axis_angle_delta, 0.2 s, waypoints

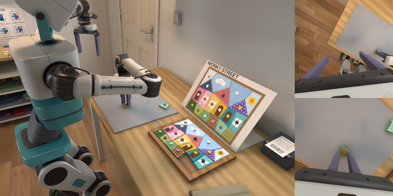R 394 -29 817, 0 0 -100, 28 -96 0, 30. L 332 280 1045, 0 0 -100, 50 -87 0, 128. Base. Camera -94 -908 1451, 50 69 -52, 81 -59 0

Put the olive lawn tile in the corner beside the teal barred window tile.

right position: 0.0 0.0 -0.3; rotation: 0.01 -0.43 0.90 0.7
left position: 0.1 -0.1 0.0; rotation: -0.47 0.15 -0.87 0.9
base: 0.0 0.0 0.0
